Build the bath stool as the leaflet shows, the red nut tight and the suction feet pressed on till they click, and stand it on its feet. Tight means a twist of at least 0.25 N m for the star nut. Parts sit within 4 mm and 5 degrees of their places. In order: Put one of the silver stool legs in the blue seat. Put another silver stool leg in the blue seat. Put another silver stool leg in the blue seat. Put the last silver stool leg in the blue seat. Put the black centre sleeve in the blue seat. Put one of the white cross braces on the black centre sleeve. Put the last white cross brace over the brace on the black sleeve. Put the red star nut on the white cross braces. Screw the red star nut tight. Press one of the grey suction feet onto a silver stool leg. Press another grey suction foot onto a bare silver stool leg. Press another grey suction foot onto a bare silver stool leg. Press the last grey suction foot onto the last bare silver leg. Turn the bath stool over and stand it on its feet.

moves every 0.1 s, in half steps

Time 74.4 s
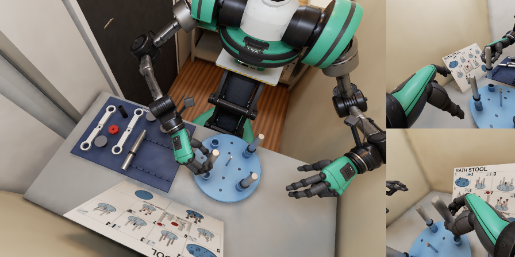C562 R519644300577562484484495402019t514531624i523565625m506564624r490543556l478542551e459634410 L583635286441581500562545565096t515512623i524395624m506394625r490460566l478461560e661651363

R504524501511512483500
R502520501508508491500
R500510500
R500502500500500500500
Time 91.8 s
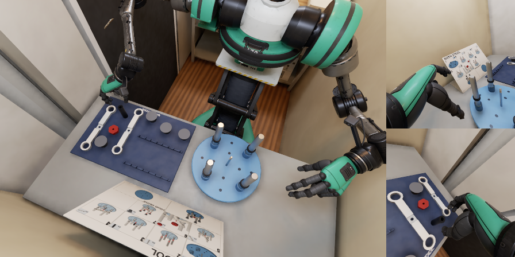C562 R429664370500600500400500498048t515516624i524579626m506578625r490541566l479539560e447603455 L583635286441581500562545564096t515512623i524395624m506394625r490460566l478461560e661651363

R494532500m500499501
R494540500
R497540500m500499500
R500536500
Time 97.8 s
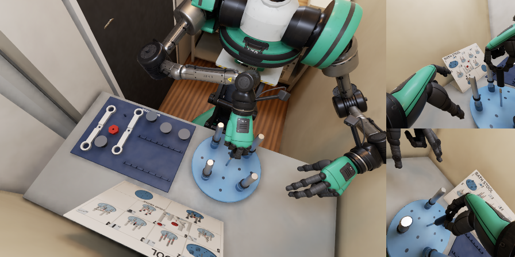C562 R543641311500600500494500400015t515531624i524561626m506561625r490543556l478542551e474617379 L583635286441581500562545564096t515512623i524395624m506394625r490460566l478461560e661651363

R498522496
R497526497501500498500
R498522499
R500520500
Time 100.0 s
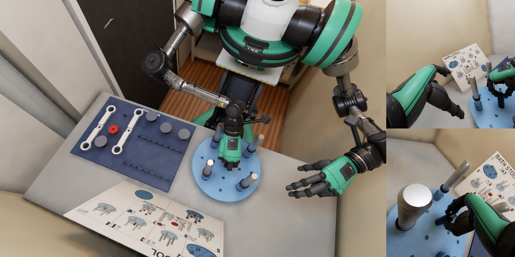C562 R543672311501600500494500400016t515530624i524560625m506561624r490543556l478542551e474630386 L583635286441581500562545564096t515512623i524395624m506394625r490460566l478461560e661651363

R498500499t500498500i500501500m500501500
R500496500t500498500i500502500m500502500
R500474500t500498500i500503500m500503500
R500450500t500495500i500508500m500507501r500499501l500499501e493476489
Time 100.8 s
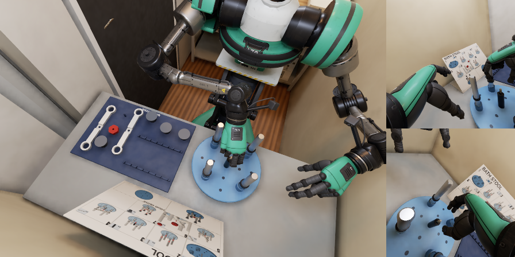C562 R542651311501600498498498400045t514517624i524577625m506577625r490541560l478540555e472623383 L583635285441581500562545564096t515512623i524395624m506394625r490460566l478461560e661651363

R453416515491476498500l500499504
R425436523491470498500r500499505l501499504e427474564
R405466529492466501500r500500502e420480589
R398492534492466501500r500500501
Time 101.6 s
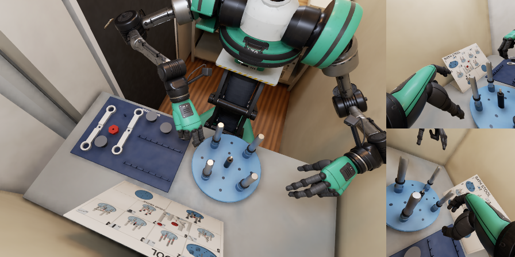C562 R504644324504599490542489410046t515516624i524578625m507577625r490540566l479539559e448616419 L583635286441581500562545564096t515512623i524395624m506394625r490460566l478461560e661651363

R404540539500472503500
R406542541499472504500
R407544542499472504500
R409544543500472503500
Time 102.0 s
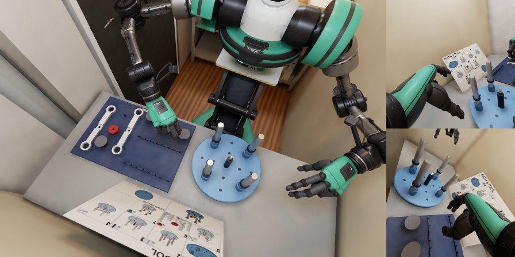C562 R484654334504599489560489421046t515516624i524578625m507577625r490540566l479539559e446613436 L583635286441581500562545564096t515512623i524395624m506394625r490460566l478461560e661651363

R409546543502472504500
R409546543502472504500
R410548545502472504500
R412548546503472505500
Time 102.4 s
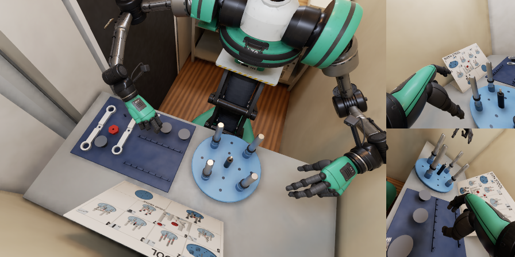C562 R465663343503600491575491434046t515516624i524578625m507577625r490540566l479539559e446612444 L583635286441581500562545564096t515512623i524395624m506394625r490460566l478461560e661651363

R413548547505470504500e500498503
R413546547505470504500
R414544546506468505500
R420544542509468505500
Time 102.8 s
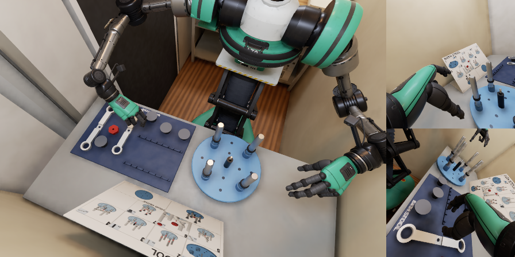C562 R446673354503600495588495453046t515516624i524578625m507577625r490540566l479539559e446612443 L583635286441581499562545564096t515512623i524395624m506394625r490460566l478461560e661651363

R433534535510470506500
R451522524510476506500
R474508512507486504500
hold
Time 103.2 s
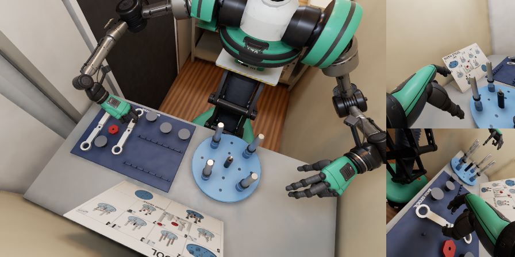C562 R437677359501600500594499465046t515516624i524578625m507577625r490540566l479539559e446616437 L583635286441581500562545565096t515512623i524395624m506394625r490460566l478461560e661651363

hold
hold
R500500500
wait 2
R504520501499500502500t500505500i500495500m500495500
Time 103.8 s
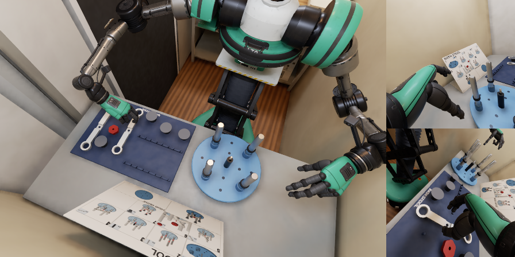C562 R438677359500600501594500466046t515516624i524578625m507577625r490540566l479539559e446616437 L583635286441581500562545564096t515512623i524395624m506394625r490460566l478461560e661651363

R508540499
R506548500i500495500m500495500
R502544501t500504500i500496500m500496500
R500542500
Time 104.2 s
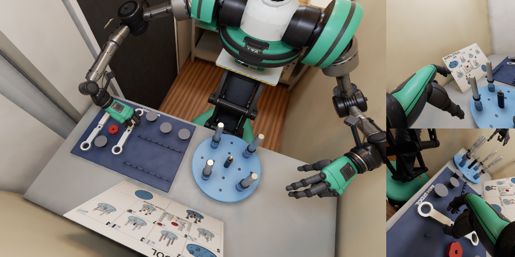C562 R439686359500600500594500466036t515521624i524572625m507572625r490540566l479539559e447619436 L583635286441581500562545565096t515512623i524395624m506394625r490460566l478461560e661651363

R500536500t501503500
R500520500t500501500
Rt500503500i499498500m500498500
Rt501509498i499495499m500495498r500500498l500501498
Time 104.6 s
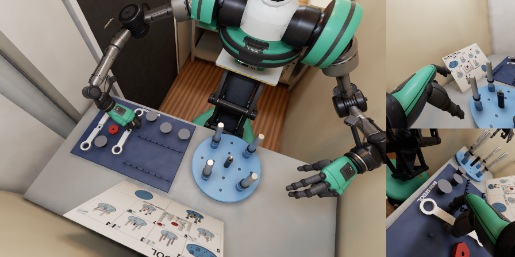C562 R439691359500600500594500466031t515524624i524570625m506570625r490540566l479539559e448621435 L583635286441581500562545564096t515512623i524395624m506394625r490460566l478461560e661651363

Rt500500501i500500501m500501500r500499500l500500501
R500500500t500500501i500499500m500498500r500500501l500500501
Rt499501501i500497500m500497501r500500501
Rt500505500i500494500
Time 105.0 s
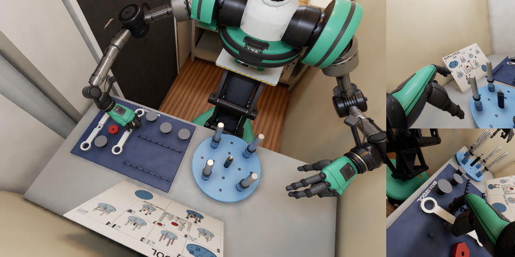C562 R439691359500600500594500466025t515526625i523567625m507567625r490540566l479539560e448621435 L583635286441581500562545564096t515512623i524395624m506394625r490460566l478461560e661651363

Rt500506499m500496500
Rt500502500i500501500m499500500
Rt501507498i500498499m500497499r500500499l500500499
Rt501513496i499495498m500495498r500500497l500500497
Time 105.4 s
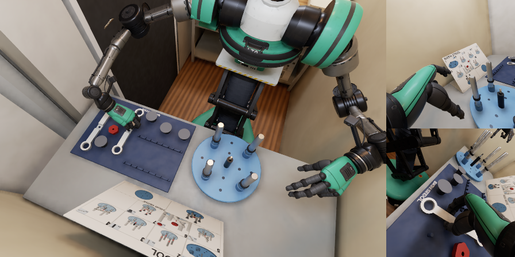C562 R439691359500600500594500466021t515529624i524565625m506565625r490540566l479539559e448621435 L583635286441581500562545564096t515512623i524395624m506394625r490460566l478461560e661651363

Rt501516495i499492498m500493497l501500497
R502496501m499492497r500500497
R502478501i499492498r500500497l501501497
R500458500
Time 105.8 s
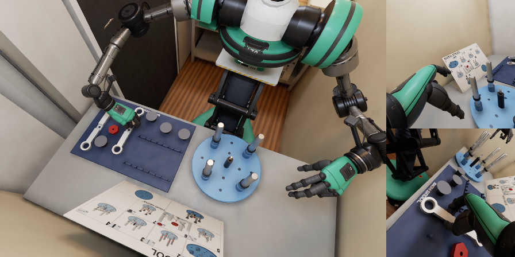C562 R439688359500600500594500466019t515530624i523565625m506565625r490540562l479540556e448620436 L583635286441581500562545565096t515512623i524395624m506394625r490460566l478461560e661651363

R500444500m500492497r500500497
R502440501r500500497l500500498
R504434498497494497500e494474508
R510428495493488496500r500501497l500500498
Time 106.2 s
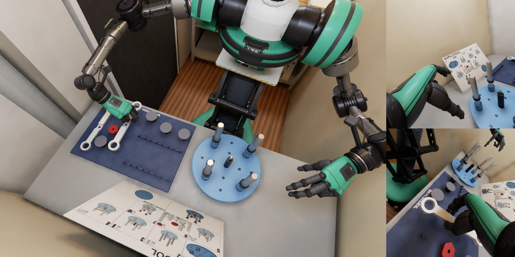C562 R439675358501600498595499468019t515530624i523564625m506564625r490540559l479540553e446615438 L583635286441581500562545564096t515512623i524395624m506394625r490460566l478461560e661651363

R531424485490478494500
R553422474488472493500
R571426466491472492500r499501499l500501499
R579436462491474495500
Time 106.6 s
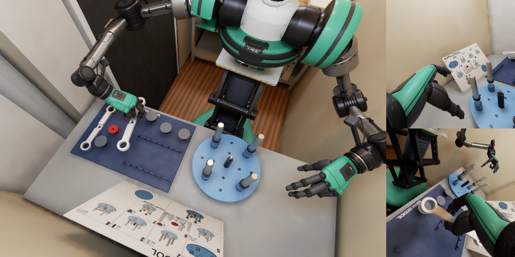C562 R452659352506599491599493487019t515530624i523564625m506564625r490541557l479541552e446613436 L583635286441581500562545564096t515512623i524395624m506394625r490460566l478461560e661651363

R586444460493474496500
R589448460494476498500r500502499l500501499e503502456
R590450458494478498500e504498451
R593452458496480499500
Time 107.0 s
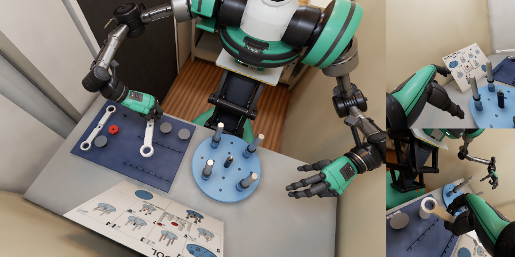C562 R470648343509599488600491505019t515530624i523564625m506564625r490543556l478542551e446614426 L583635286441581500562545565096t515512623i524395624m506394625r490460566l478461560e661651363

R596456461497480500500
R595456462496482502500
R595456462496482502500
R596458463497482500500
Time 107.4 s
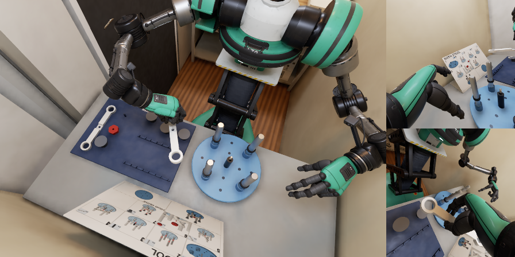C562 R491639334509599487598493519019t515530624i523564625m506564625r490543556l478542551e450615412 L583635286441581500562545564096t515512623i524395624m506394625r490460566l478461560e661651363

R598460465499482502500e529490425
R598460465499484502500e535484425
R599460466500484503500e542482423
R601462467500484503500e549480421
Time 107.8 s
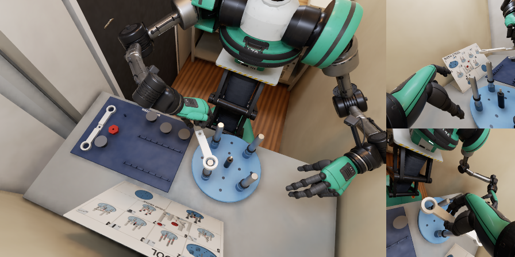C562 R512631326509599489595495531019t515530624i523564625m506564625r490543556l478542551e457612396 L583635286441581499562545564096t515512623i524395624m506394625r490460566l478461560e661651363

R601464467502484504500e557476420
R602468469504484508500e569474422
R601480473508484509500e577470424
R593494476511484512500e580470434
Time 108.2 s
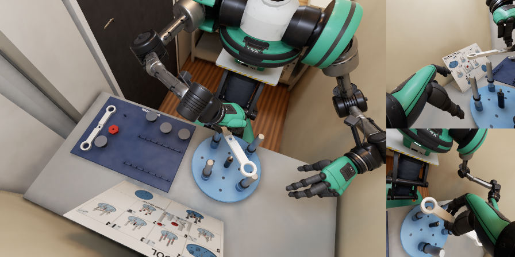C562 R533626320504600495590499543019t515530624i523564625m506564625r490543556l478542551e471606378 L583635286441581500562545564096t515512623i524395624m506394625r490460566l478461560e661651363

R561516483512490510500e556476458
R528530492509496508500e525484482
R504522498e505496497
R499508502e499502502
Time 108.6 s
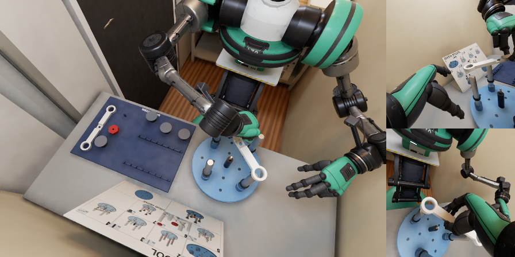C562 R539630318499600501589501546019t515530624i523564625m506564625r490543556l478542551e480602372 L583635285441581500562545564096t515512623i524395624m506394625r490460566l478461560e661651363

Re496498502
hold
hold
hold
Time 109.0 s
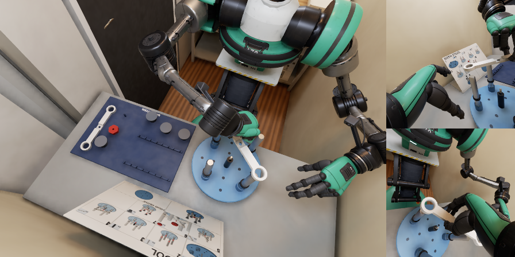C562 R539630318499600500589500545019t515530624i523564625m506564625r490543556l478542551e479602373 L583635286441581500562545565096t515512623i524395624m506394625r490460566l478461560e661651363

hold
R497518503497498497500
R496536502497496495500
R496542502497496495500
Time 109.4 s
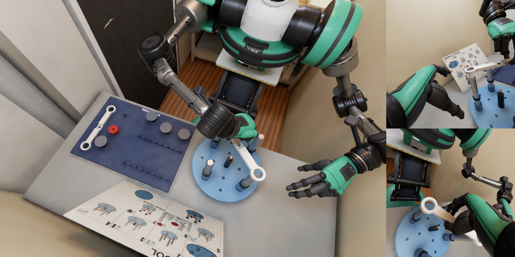C562 R539635319502600499588499547019t515530624i523564625m506564625r490543556l478542551e478605373 L583635286441581500562545564096t515512623i524395624m506394625r490460566l478461560e661651363

R497536500497498495500
R499530502
R500526500
R500530500
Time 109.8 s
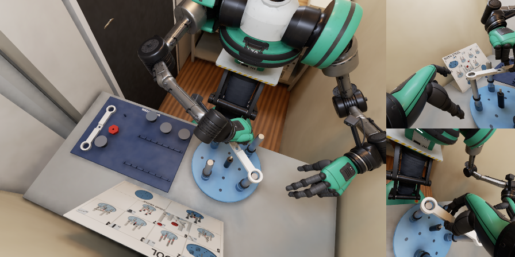C562 R538642319504600497588498548019t515530624i523564625m506564625r490543556l478542551e477609375 L583635286441581500562545564096t515512623i524395624m506394625r490460566l478461560e661651363

R500538500
R500552500
R500564500e499522507
R500566500
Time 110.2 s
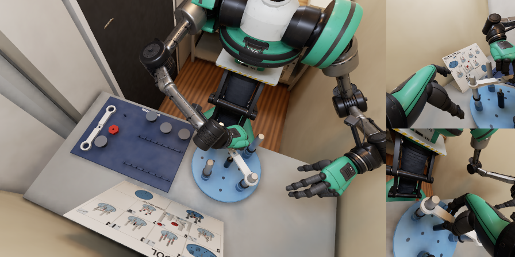C562 R538654318503600498588498548019t515530624i523564625m506564625r490543556l478542551e477614376 L583635286441581500562545564096t515512623i524395624m506394625r490460566l478461560e661651363

R500558500
R502544501t501514496i499491497
R500528500
R500522500
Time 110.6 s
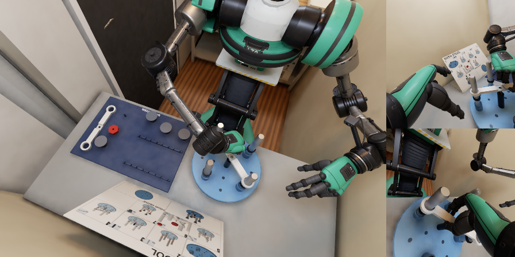C562 R538662318503600498588498548019t515530624i524564625m506564625r490543556l478542551e478618377 L583635286441581500562545565096t515512623i524395624m506394625r490460566l478461560e661651363

R500524500
R500526500
R500528500
R502520501
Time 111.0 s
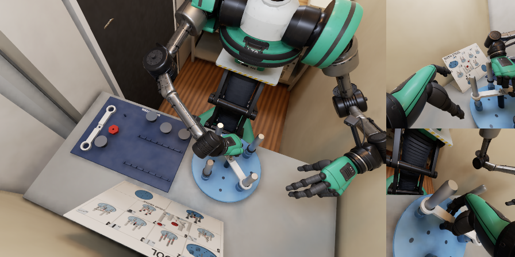C562 R538668318503600498588498548019t515530624i524564625m506564625r490543556l478542551e478620377 L583635286441581500562545565096t515512623i524395624m506394625r490460566l478461560e661651363

R502508501
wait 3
Rt500507498i499496499m500496499
R499498502t500501500i500500501m500499500
Rt500499500i500501500m500501500
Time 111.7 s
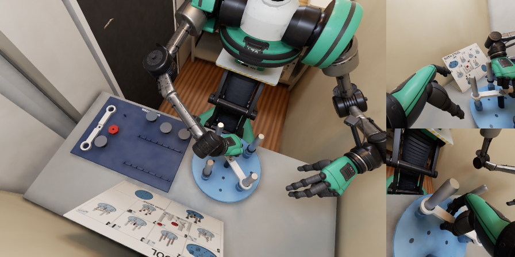C562 R539668319503600497588498548021t515529624i523565626m506565625r490543556l478542551e478621378 L583635286441581500562545565096t515512623i524395624m506394625r490460566l478461560e661651363

R500494500t500499500i500502500m500502500
R500476500t500498500m500502500
R500454500t500498500i500503500m500503500
R500436500t500492500i500508500m500508500r500498504l500499503e492468494
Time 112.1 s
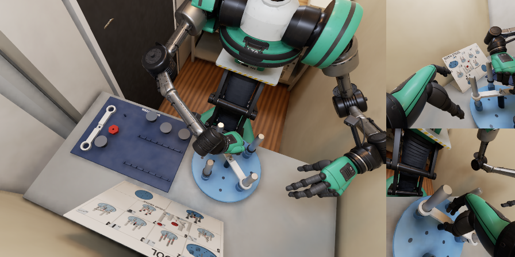C562 R539662319504600497588498548026t515526624i523567625m506568625r490543556l478542551e478619377 L583635286441581500562545565096t515512623i524395624m506394625r490460566l478461560e661651363

R500426500
R500414500r500498507l501498506
R500406500l500499503
R499400502r500500504l500500503
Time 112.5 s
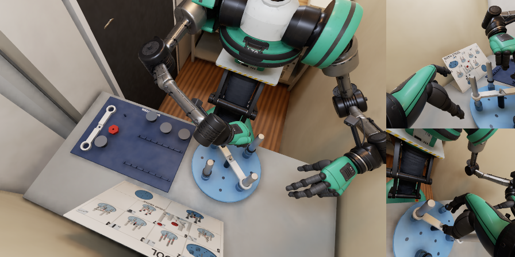C562 R538643318503600497588498548039t515520624i523574625m506574625r490541563l478540556e477611375 L583635286441581500562545565096t515512623i524395624m506394625r490460566l478461560e661651363

R500400503r500500502l500500502e502448488
R502402501r500500502
R500408500
R500428500r500500502l501500501
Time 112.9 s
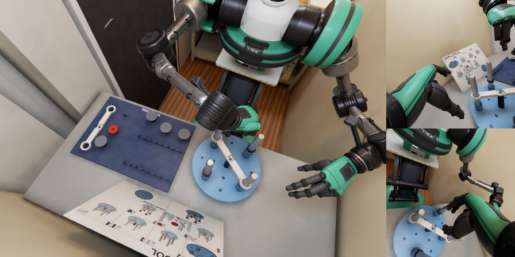C562 R538623319504600497588498548039t515520624i523574625m506574625r490541565l478540558e478601373 L583635286441581500562545564096t515512623i524395624m506394625r490460566l478461560e661651363

R500450500e505466497
R500474500e501474498
Rl500499501
hold
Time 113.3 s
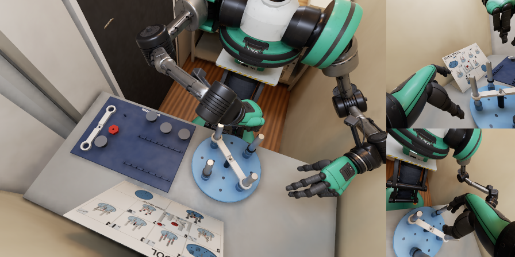C562 R538618319503600497588498548039t515520624i523574625m506574625r490541566l479539559e479596373 L583635286441581500562545565096t515512623i524395624m506394625r490460566l478461560e661651363

hold
hold
R497502500502502501500
R490506499502508504500
R481512497505516507500
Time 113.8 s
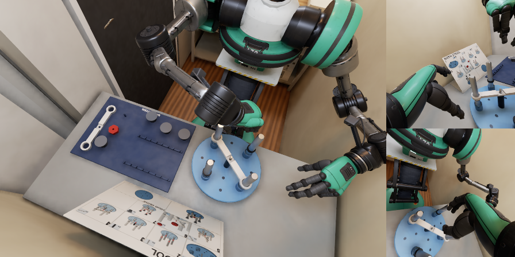C562 R538619318502600498589499545039t515520624i523574625m506574625r490541566l478539560e478596373 L583635286441581500562545564096t515512623i524395624m506394625r490460566l478461560e661651363

R471518497509524511500e488512508
R460522495512532513500e484518513
R451528496516540516500e479516516
R444534495516548519500e473516519
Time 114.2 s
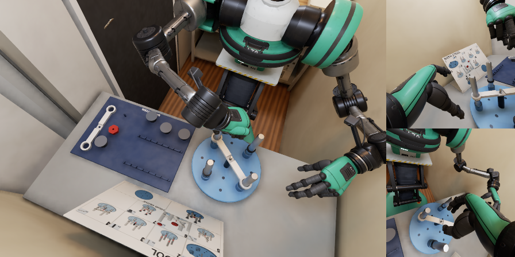C562 R529624318494599508597504524039t515520624i523574625m506574625r490541566l478539560e475599375 L583635286441581500562545564096t515512623i524395624m506394625r490460566l478461560e661651363

R436542496519556521500e471520522
R428546499522564524500e467524530
R421550501523572525500e466524531
R415554504522578527500e464524533
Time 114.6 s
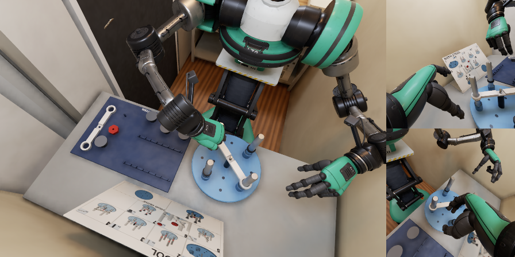C562 R514633318485595529596521480039t515520624i523574625m506574625r490541566l478539560e468604381 L583635286441581500562545564096t515512623i524395624m506394625r490460566l478461560e661651363

R410558508524582528500e464526540
R404562511524588528500e464526543
R401564516522592529500e464526548
R398566519521596531500e466522550
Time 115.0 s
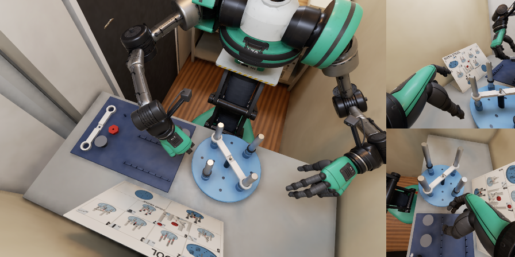C562 R494646322494585553559546434039t515520624i523574625m506574625r490541566l478539560e460610390 L583635286441581500562545564096t515512623i524395624m506394625r490460566l478461560e661651363

R396566524518600531500e466522555
R393566530515600531500e468524559
R389564535513600532500
R387562538509598533500
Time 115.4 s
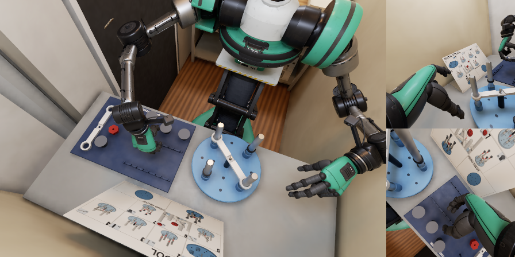C562 R472660329518579559490561422039t515520624i523574625m506574625r490541566l478539560e454614403 L583635286441581500562545565096t515512623i524395624m506394625r490460566l478461560e661651363

R385558544504596535500
R386552548502594535500
R388546552499590536500
R391540555495584537500
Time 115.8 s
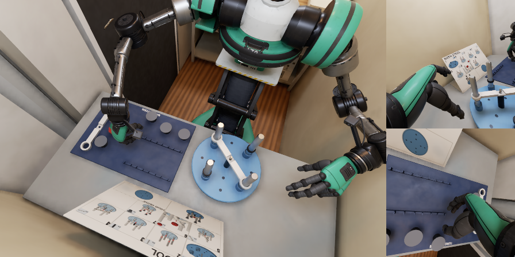C562 R448672338534584542429552453039t515520624i523574625m506574625r490541566l478539560e449615416 L583635286441581500562545564096t515512623i524395624m506394625r490460566l478461560e661651363

R394532557492576538500
R400524557490570536500
R407516558489564535500
R417510555487556534500
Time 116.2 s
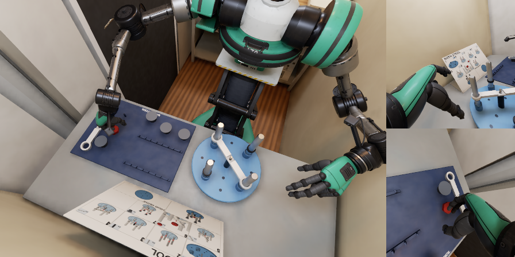C562 R426678350526595519404527496039t515520624i523574625m506574625r490541566l478539560e447615427 L583635286441581500562545564096t515512623i524395624m506394625r490460566l478461560e661651363

R426504550487550531500
R436500545488542527500
R445498540489534525500
R456496534492528522500
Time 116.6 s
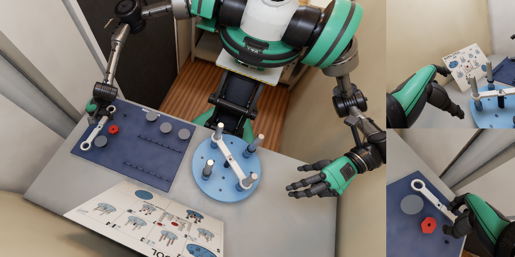C562 R411679360509600504404507526039t515520624i523574625m506574625r490541566l478539560e446614434 L583635286441581500562545564096t515512623i524395624m506394625r490460566l478461560e661651363

R468496525494520516500
R479496519495514512500
R489498509
R495500503499502502500
